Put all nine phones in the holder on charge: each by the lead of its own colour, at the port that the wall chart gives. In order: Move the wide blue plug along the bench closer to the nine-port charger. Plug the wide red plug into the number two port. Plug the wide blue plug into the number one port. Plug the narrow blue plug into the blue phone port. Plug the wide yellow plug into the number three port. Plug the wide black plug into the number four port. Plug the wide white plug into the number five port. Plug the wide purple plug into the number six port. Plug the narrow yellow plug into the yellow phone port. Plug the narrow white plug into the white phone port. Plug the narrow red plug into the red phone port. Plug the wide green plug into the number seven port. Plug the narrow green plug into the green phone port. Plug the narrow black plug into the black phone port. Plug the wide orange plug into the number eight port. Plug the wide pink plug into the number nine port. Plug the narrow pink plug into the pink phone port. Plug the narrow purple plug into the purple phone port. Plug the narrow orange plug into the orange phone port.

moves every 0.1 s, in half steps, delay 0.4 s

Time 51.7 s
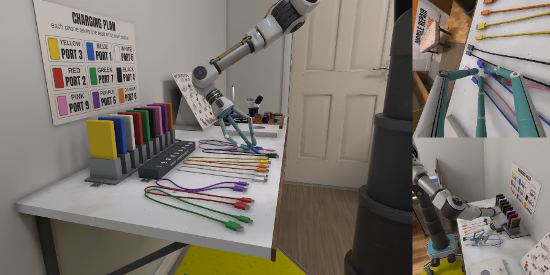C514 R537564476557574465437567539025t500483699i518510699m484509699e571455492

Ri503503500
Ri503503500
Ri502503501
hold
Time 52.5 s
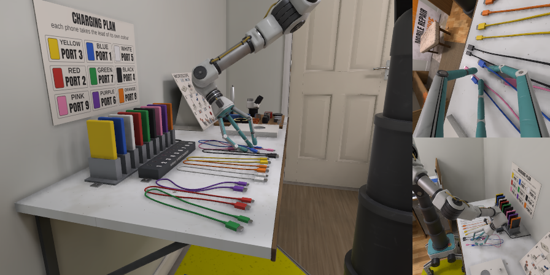C514 R537564477557574465437567539030t500482700i522512699m481510699e571455492

R504504495i499504500
R501502486i499504499
R498500479i500504498e486498495
R496498475i502504499
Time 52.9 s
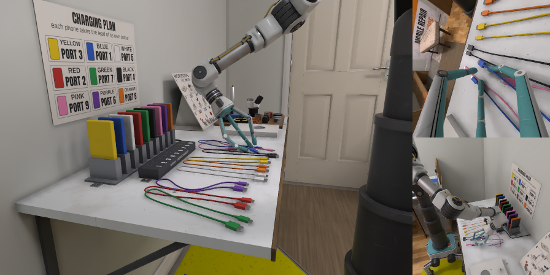C514 R537564477557574465437567539030t500482700i521512701m480511699e571455492

R496498479i505501500
Ri504498501
Ri502496501
Ri499498501
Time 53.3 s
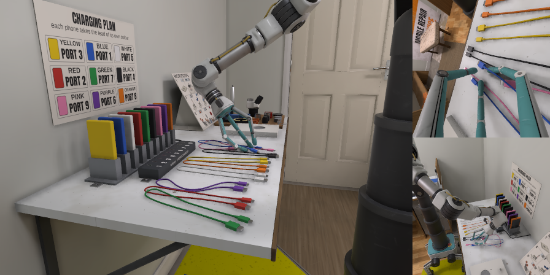C514 R536564474557574465437567540032t500482700i520515699m479512699e570455492

Ri498499500
Ri498500500
hold
hold
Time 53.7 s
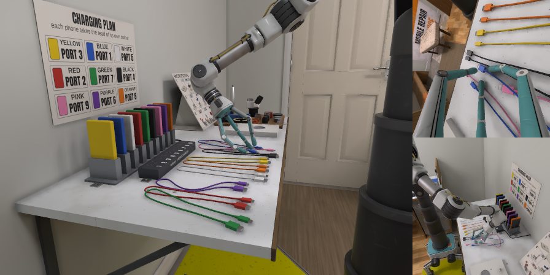C514 R536563472557574465437567539032t500482700i523512700m479512699e570455492

hold
R501502498500498497500
R496502495494492491500
R488504489490482483500
R486504485488476476500
R492502481488476476500
R507502480493484482500
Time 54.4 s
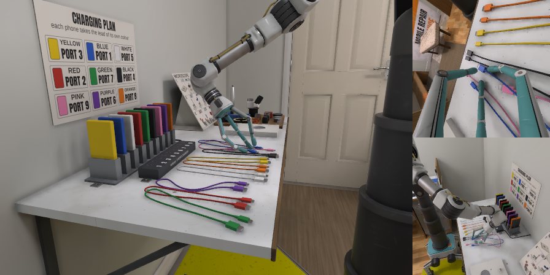C514 R536563472558574465437568539032t500482700i521512700m479512699e568455491

R522500484
R524500491
R517500498500498500500
hold
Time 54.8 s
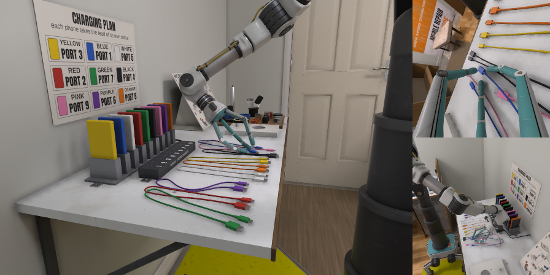C514 R535563470572562468443578525031t500482700i521512700m479512699e556461479

hold
Rt500509500i496498500m504498500
hold
Rm503498500
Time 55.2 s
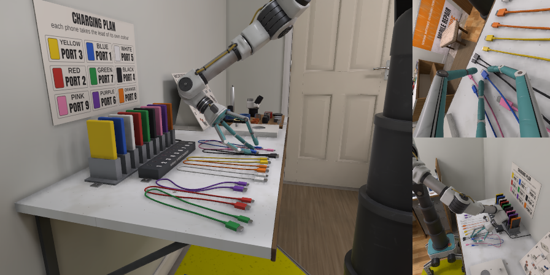C514 R537563469573561469444579524031t500482700i521512700m479512699e557461480

R503502500
hold
hold
hold
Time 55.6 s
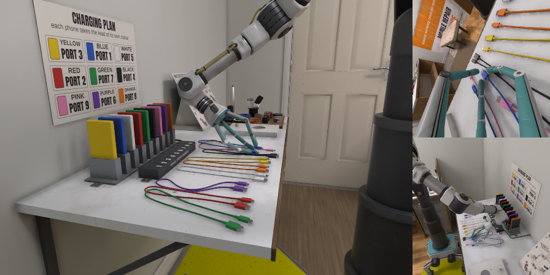C514 R537563469573561469444579524019t500491699i517510700m483510699e557461480

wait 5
R504500501
hold
hold
hold
R504502505
R506502512
R506504515
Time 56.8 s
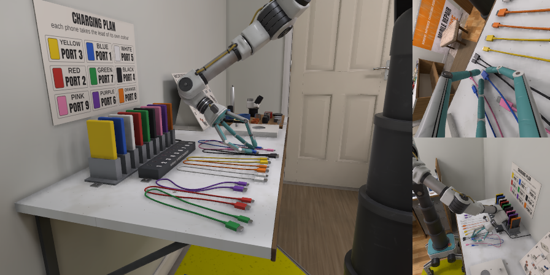C514 R538563469573561469444579524019t500491699i517510700m483510699e557461480

R509504514
R507506510
R507508508
hold
hold
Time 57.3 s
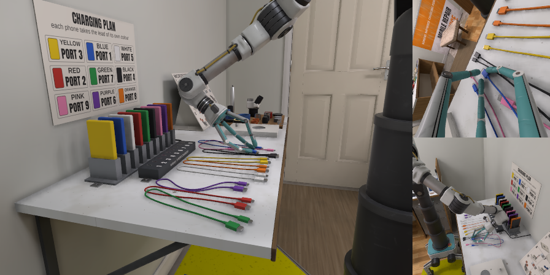C514 R538563470573561469444579524019t500491699i517510700m483510699e557461480

hold
hold
Ri490494500m510494500
hold
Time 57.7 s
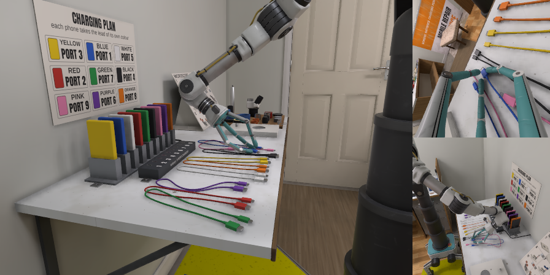C514 R539564472573561469444579524019t500491699i517510700m483510699e557461480

hold
Ri490496498m510496499
Ri486496496m515496497
Ri482495495m519496495
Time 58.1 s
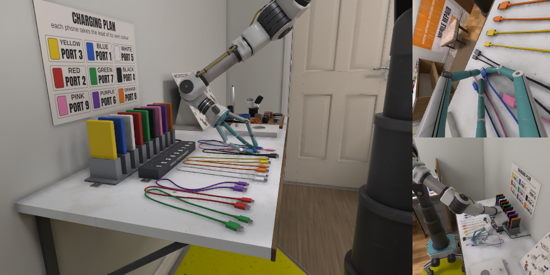C514 R539564472573561469444579524012t500491699i513506701m487506700e557461480

Ri478496493m523497492
Ri474497491m524499491
Ri473499490m525500491
hold
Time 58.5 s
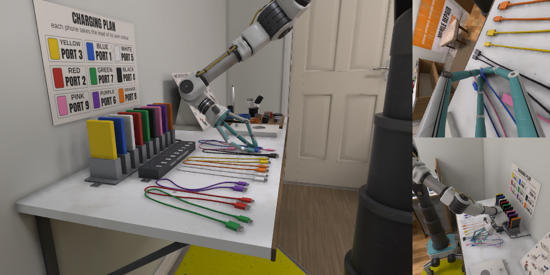C514 R539564472573561469444579524010t500491699i512504701m488504702e557461480

hold
hold
hold
R502496501
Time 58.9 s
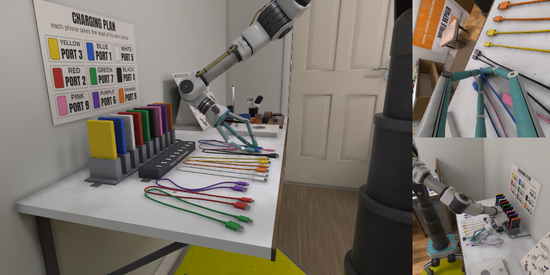C514 R539564472573561469444579524010t500491699i511504701m488506701e557461480

R502490501
R503486500
R503482500
R503472500
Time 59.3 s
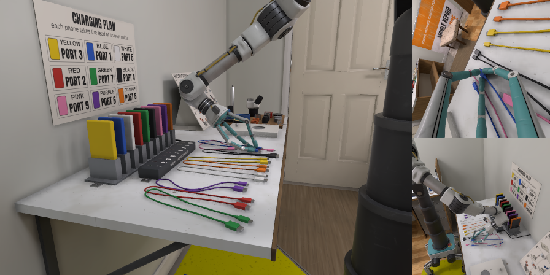C514 R539564472573561469444579524010t500491699i510503700m488509702e557461480

R503462500i507513505m499480497
R503468500i516521508m500479496
Ri516523508m502478495
Ri514527506m508475493
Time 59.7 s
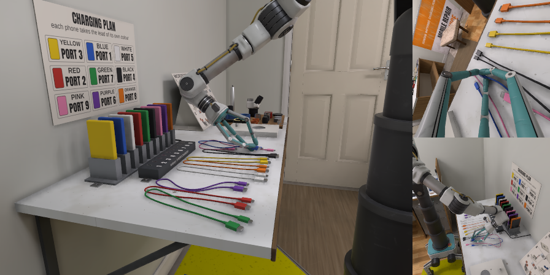C514 R539561472573561469444579524012t500488700i499496695m499521700e559459483

Rt500502500i502514500m509476492
Ri497494498m499495500
Rt500503499i493484497m497505503
Ri492484497m497508503
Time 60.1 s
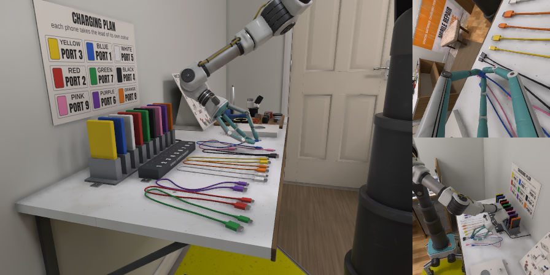C514 R539557472573561469444579524011t500490700i514519703m497500696e561457485

Ri496491498m497506502
Ri498496499
R504502501502502507500
R506502499510502520500
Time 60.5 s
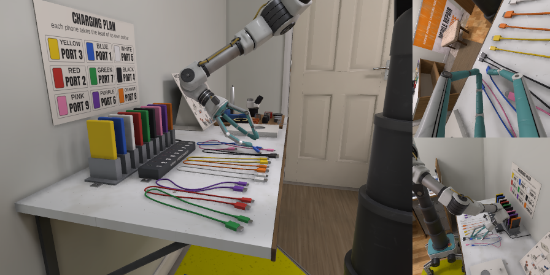C514 R539557472573561469444579524006t500490700i509508700m495501698e561457485

R508500496516504532500e569462561
R510500493519506542500e584454568
R512500491519506544500
R510500493519506544500
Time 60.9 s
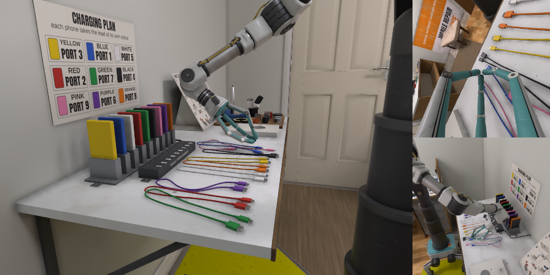C514 R538557472570564470441576526004t500491700i508505699m493504699e564456488

R510500493520506543500
R509502492520508543500
R512504491519508544500
R510504490519506544500
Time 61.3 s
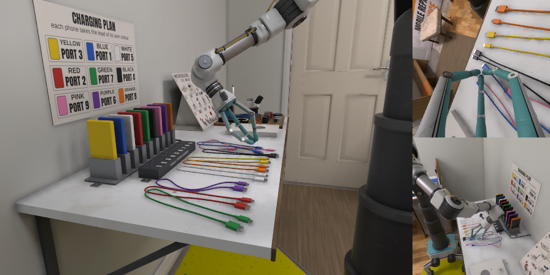C514 R539558471554581477427559535004t500491700i508505699m493504699e579448499

R512504491521506546500
R511504488521506546500
R510504490518506539500
R507502490511502526500
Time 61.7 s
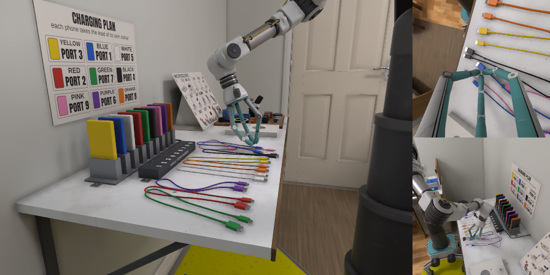C514 R538559471531594486417534544004t500491700i508505699m493504699e594443505

hold
hold
hold
hold
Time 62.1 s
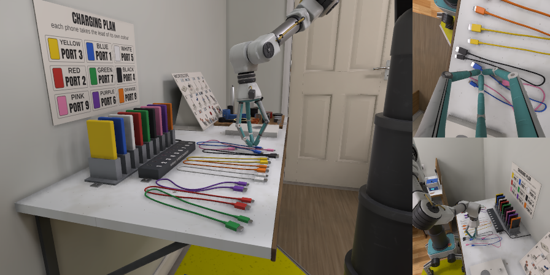C514 R538560470507600497413507549004t500491700i508505699m493504699e605439506

Rt500488499i504502500m496503500
hold
Rt500486500
Rt500485501
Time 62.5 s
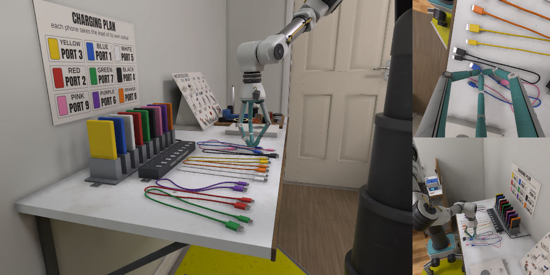C514 R538560469503600498413504549004t500491700i508505699m493504699e606439506

hold
hold
hold
hold
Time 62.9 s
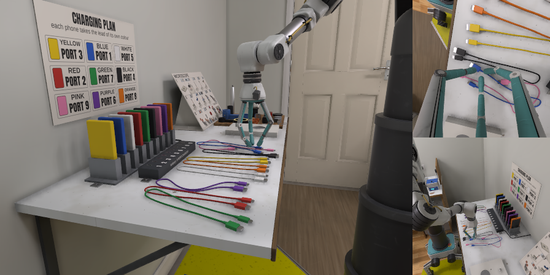C514 R538560469503600498413504549020t500476699i511507699m489506699e606439506

hold
R503518500500498500500
R504532498500496500500
R504530498
hold
R501506498
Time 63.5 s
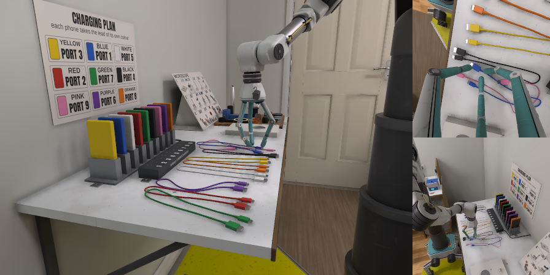C514 R538560469503600498413504549027t500467700i511507699m489507699e606439506

hold
hold
hold
hold
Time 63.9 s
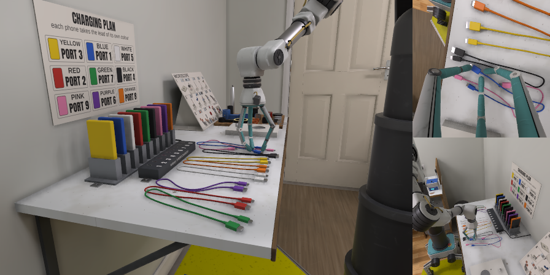C514 R538564469504600498412504548027t500467700i511507699m489507699e605441506

R504504498
R506508499500502500500
R507510498
hold
R504508498
R504506498
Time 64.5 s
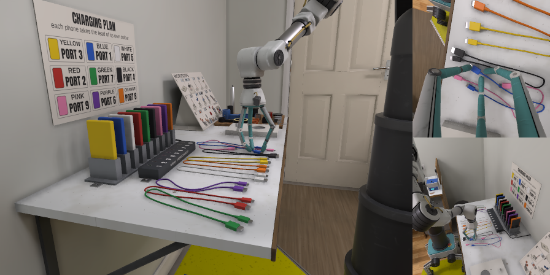C514 R539565469504600498412504548027t500467700i511507699m489507699e605442506

R504506498
hold
hold
Ri495497500m504498500
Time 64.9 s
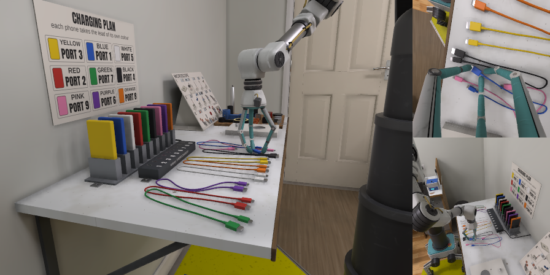C514 R539566469504600498413504548027t500467700i511507699m489507699e605442505

Ri492495500
Ri489493500
Ri490494500m503498500
Rt500501499i493495499m504497500
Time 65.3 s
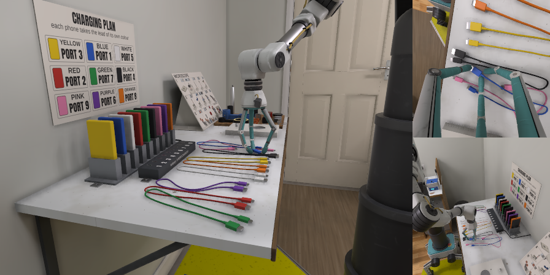C514 R539566469504600498413504548027t500466700i511507699m489506699e605442505

Rt500502499i498497498m505497499
Rt500503499i502499497m507498498
Rt500503500i506502498m502500499
Ri505503499m500501499
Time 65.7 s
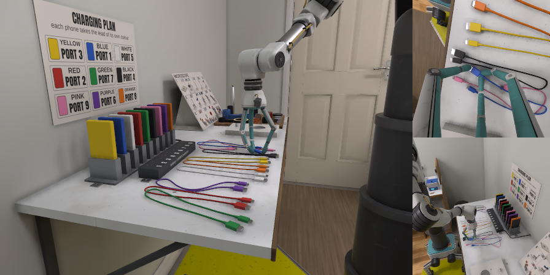C514 R539565468503600498412504548019t500466700i503502701m491504700e605442505

Rt500503502i503503501m498501500
Rt500502502m497501501
Rt500500502i499500501m496501501
Rt500499500
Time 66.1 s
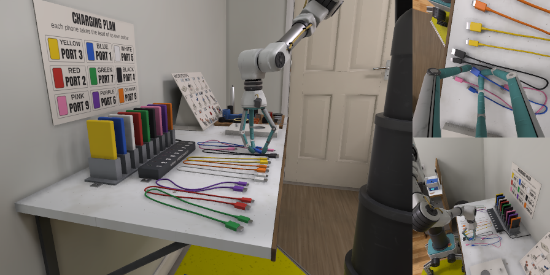C514 R539566469504600498413504548019t500467699i508504698m495504699e605442505

Rt500498499m498499500
Rt500497498m501499500
R503504500504498508500t500497498m503499500
R504500498506496512500t500497498m505499499
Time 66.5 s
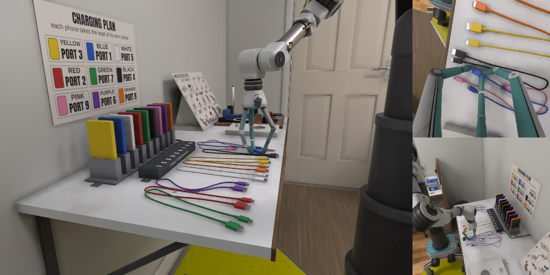C514 R539565469504600498413505548022t500468700i508505700m490505700e605442505

R503500500500496500500t500499500m506500499
R499498502490498480500t500502502m503500499
R492498504482500467500m499500500
R490498503479500462500e428510493
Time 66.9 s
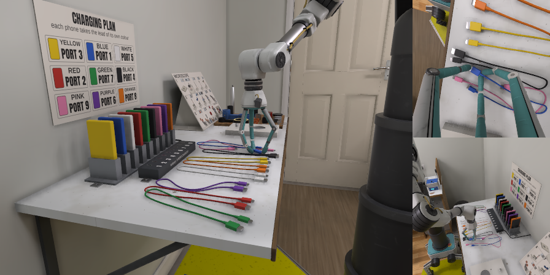C514 R539566469501600500412501548022t500464698i508504700m493504700e606442505

R493498502478500459500
R495498504478500459500m499500500
R493498502478500459500m499500500
R493500502478500459500
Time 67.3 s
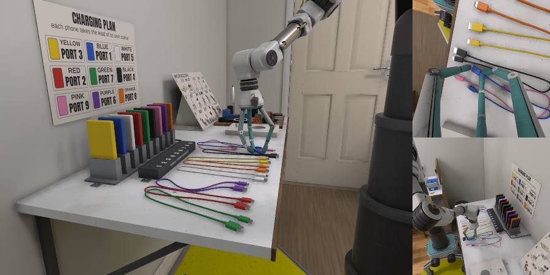C514 R539565469518598491414521546021t500466700i508505700m494504699e600443505

R493500502480500460500
R493502502480500460500
R493504502480500460500
R494504501482500461500
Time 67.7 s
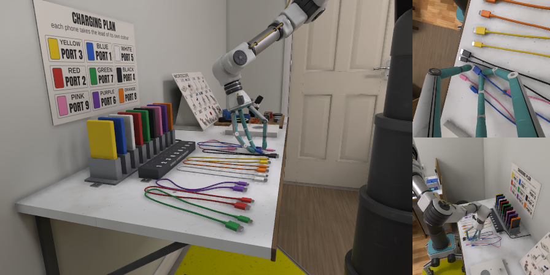C514 R540564469541589478422547541021t500466700i508505700m493504699e587447502

R497502500486500472500
hold
hold
hold
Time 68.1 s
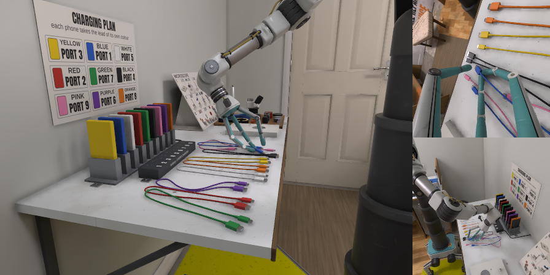C514 R539564469558575469434566535021t500466700i508505700m493504699e572454494

hold
hold
hold
hold
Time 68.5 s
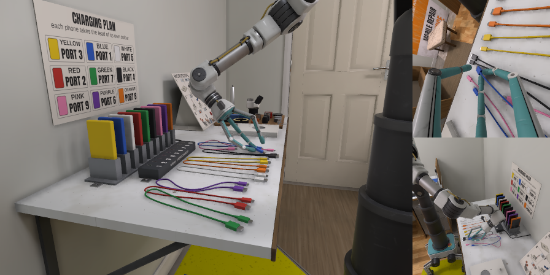C514 R540563468563570467438571533021t500466700i508505700m493504699e568456491

Rt500513501i498499500m502499500
hold
Rt500514500i498499500
Rt500514499i497498499m502499500
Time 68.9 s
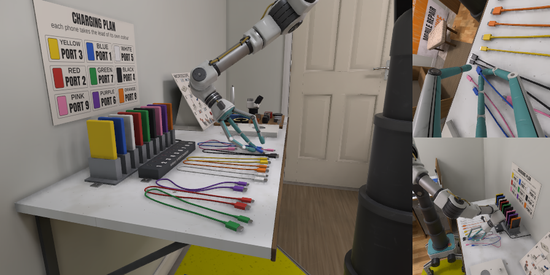C514 R539563468563570467438571533021t500467700i508504700m493504699e568456491

Ri495498499m504498500
Ri497499499m502499499
Rt500506499m503498499
Rt500508498i498498499m503498498
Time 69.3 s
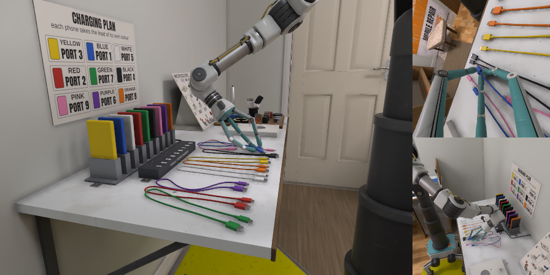C514 R539563468563570467438571533005t500488700i506503700m494504700e568456491

Rt500509497i498497498m504497497
Rt500509497i498495498
Rt500507496i497493497m506495496
Rt500505497i496491497m506494497
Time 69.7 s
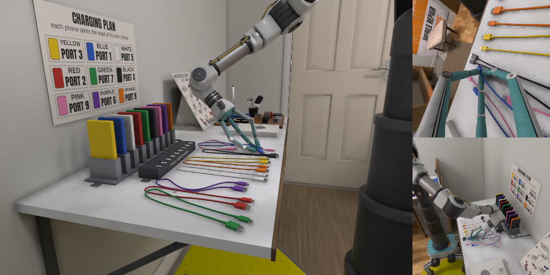C514 R539563468563570467438571533003t500491700i506505700m494504700e568456491

hold
hold
hold
R503496500
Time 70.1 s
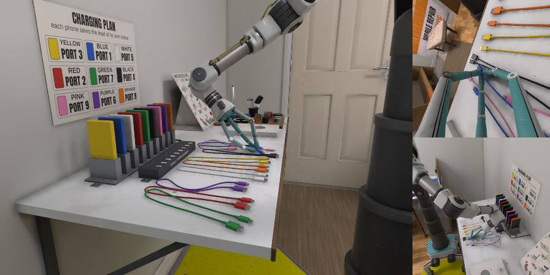C514 R539563468563570467438571533002t500493698i507504700m495503699e568456491

R502490501
R499480504
R497474508
R493466512
